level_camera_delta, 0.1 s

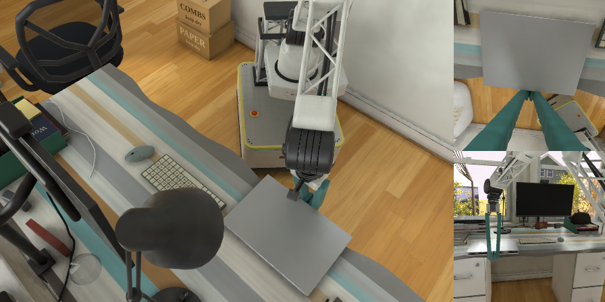R 258 969 520, 22 95 23, -73 0 69, 0. Camera 976, 0 81 59, 100 0 0

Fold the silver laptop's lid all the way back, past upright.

R496482493500500500501
